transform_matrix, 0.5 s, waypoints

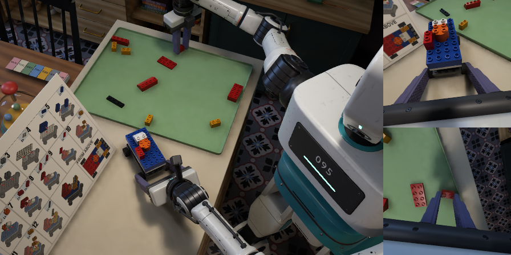R 50 -724 29, 0 -1 -100, -99 -17 0, 31. L 372 -330 20, -1 -77 -64, -100 1 0, 89. Base. Camera 658 230 1110, -34 -48 -81, -85 52 5
right matrix: 0.171 -0.985 -0.003 0.050 -0.985 -0.171 -0.007 -0.724 0.006 0.004 -1.000 0.029; gripper: 0.031
left matrix: -0.008 -1.000 -0.008 0.372 -0.644 0.011 -0.765 -0.330 0.765 -0.001 -0.644 0.020; gripper: 0.089
base: 0.000 0.000 0.000

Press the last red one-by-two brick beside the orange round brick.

right matrix: 0.344 -0.939 -0.003 0.089 -0.939 -0.344 -0.005 -0.675 0.003 0.005 -1.000 0.084; gripper: 0.000
left matrix: -0.008 -1.000 -0.007 0.372 -0.644 0.010 -0.765 -0.330 0.765 -0.002 -0.644 0.020; gripper: 0.080
